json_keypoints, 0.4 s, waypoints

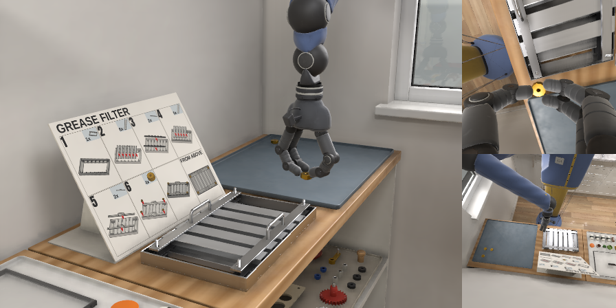R 551 -74 107, 1 0 -100, 98 -22 1, 15, tips 0 -22 159, 15 16 160, -15 16 161. Base. Camera 56 973 488, 54 -80 -28, -83 -56 -1
{"arm": {"points": [550.3, -74.1, 227.0, 533.8, -70.5, 106.9, 568.2, -78.1, 107.1], "thumb": [0.0, -21.6, 158.9], "index": [15.2, 16.0, 160.3], "middle": [-15.2, 16.2, 160.6]}, "base": [0.0, 0.0, 0.000]}

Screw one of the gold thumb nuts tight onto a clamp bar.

{"arm": {"points": [544.6, -72.6, 190.9, 534.9, -71.5, 70.9, 555.4, -74.1, 71.0], "thumb": [0.0, -15.3, 155.7], "index": [15.2, 10.5, 157.6], "middle": [-15.2, 10.5, 158.0]}}
